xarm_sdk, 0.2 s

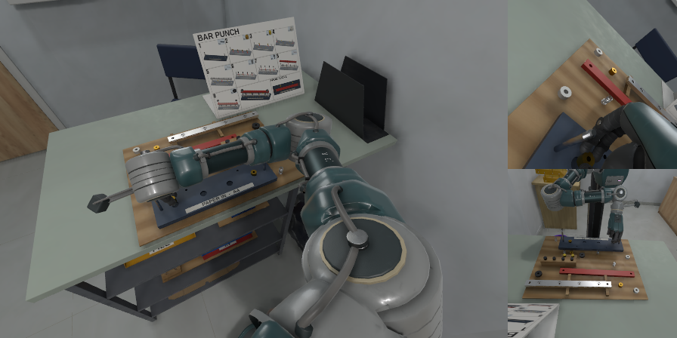R 478 -156 857, -5 -6 -100, 94 -35 -3, 8, tips 15 36 123, 24 59 125, 6 58 125, -10 43 56, -22 42 51. Base. Camera 104 -61 1348, 43 -48 -76, -75 -67 0
arm.set_servo_cartesian([477.6, -155.9, 857.4, -178.3, 4.2, 69.9])
arm.set_gripper_position(69)
arm.move_thumb(15.1, 35.8, 123.4)
arm.move_index(24.0, 58.9, 125.0)
arm.move_middle(5.7, 58.3, 124.8)
arm.move_ring(-9.7, 43.3, 55.6)
arm.move_little(-22.0, 42.1, 50.7)
base.move(0.0, 0.0, 0.0)

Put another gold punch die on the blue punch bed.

arm.set_servo_cartesian([473.8, -154.2, 852.7, -178.0, 4.2, 69.9])
arm.set_gripper_position(0)
arm.move_thumb(16.4, 51.1, 117.7)
arm.move_index(21.7, 50.4, 122.0)
arm.move_middle(5.5, 50.7, 121.5)
arm.move_ring(-9.8, 43.5, 55.4)
arm.move_little(-21.7, 42.1, 50.7)
base.move(0.1, 0.0, 0.0)
